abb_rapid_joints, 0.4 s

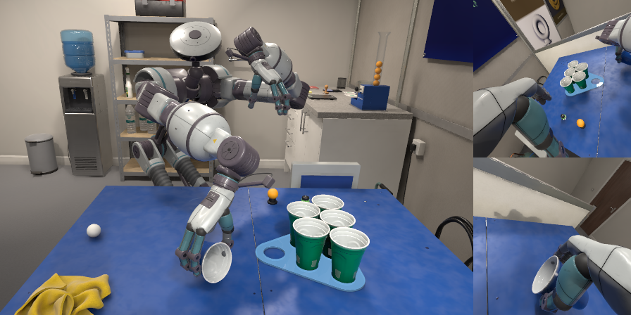R joints -45 147 55 34 82 -79 96, 975 -625 87, 4 0 -100, -3 -100 0, 73, tips 22 11 153, 30 106 154, 6 103 154. L joints 125 11 -58 101 54 -115 71, 718 -122 346, 0 0 -100, -100 0 0, 119, tips 21 14 152, 30 -130 154, 6 -130 154. Torso joints 280. Camera 1474 -1074 579, -65 69 -33, 72 69 2
T_ROB_R: MoveAbsJ [-45.4,146.8,55.5,34.1,81.6,-78.9,95.7], vmax, fine, tool0;
T_ROB_R: g_MoveTo 73.2;
T_ROB_R: Set_thumb [21.5,10.8,153.3];
T_ROB_R: Set_index [29.7,105.7,154.4];
T_ROB_R: Set_middle [6.0,103.0,154.3];
T_ROB_L: MoveAbsJ [124.9,11.3,-58.0,101.3,53.8,-115.3,70.8], vmax, fine, tool0;
T_ROB_L: g_MoveTo 119.0;
T_ROB_L: Set_thumb [21.4,13.5,151.9];
T_ROB_L: Set_index [29.9,-129.6,153.6];
T_ROB_L: Set_middle [5.8,-130.1,154.5];
Set_torso [280.3];

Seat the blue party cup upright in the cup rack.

T_ROB_R: MoveAbsJ [-44.8,146.1,55.5,35.7,81.5,-78.5,96.1], vmax, fine, tool0;
T_ROB_R: g_MoveTo 71.1;
T_ROB_R: Set_thumb [21.5,11.3,153.3];
T_ROB_R: Set_index [29.7,104.9,154.4];
T_ROB_R: Set_middle [6.0,101.6,154.3];
